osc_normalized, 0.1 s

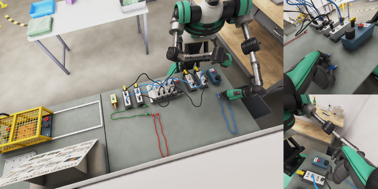R 448 -41 260, -31 -2 -95, -9 100 1, 12, tips 17 28 107, 17 66 108, 6 43 74, -10 40 66, -21 39 59. L 566 85 -1, -25 3 -97, 11 99 0, 2, tips 18 -34 106, 20 -58 108, 7 -45 63, -10 -43 56, -22 -42 51. Base. Camera 990 -513 992, -46 -4 -89, 8 99 -9

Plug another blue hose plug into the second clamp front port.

[0.028, 0.011, -0.015, -0.005, -0.005, -0.007, 0.76, 0.000, 0.000, 0.000, 0.000, 0.000, 0.000, 0.000, 0.000, 0.000, 0.000, 0.000, 0.000, 0.000, 0.000, 0.000, -0.001, -0.001, 0.008, 0.000, 0.000, 0.000, 0.99, 0.000, 0.000, 0.000, 0.000, 0.000, 0.000, 0.000, 0.000, 0.000, 0.000, 0.000, 0.000, 0.000, 0.000, 0.000, 0.000, 0.000, 0.000]
